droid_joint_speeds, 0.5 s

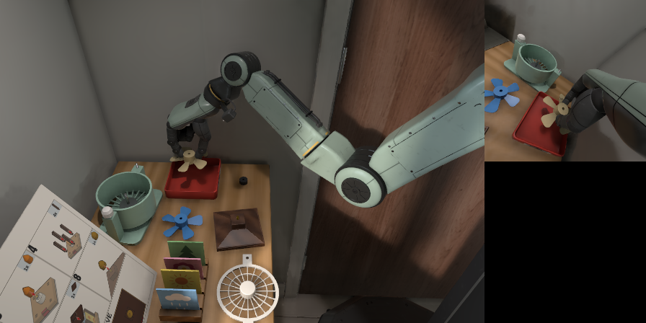R joints 36 24 96 20 -86 -27, 631 -289 852, 4 0 -100, 100 -8 4, 13, tips 19 33 148, 21 77 150, 8 53 81, -13 50 72. Torso joints 581. Base. Camera 468 411 1426, 3 -76 -65, -100 -4 0

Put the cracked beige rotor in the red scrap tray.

[-0.02, -0.10, -0.09, -0.09, 0.22, 0.07, 1.00, 0.000, 0.000, 0.000, 0.000, 0.000, 0.000, 0.000, 0.000, 0.000, 0.000, 0.000, 0.000, 0.000, 0.000, 0.000, 0.000]
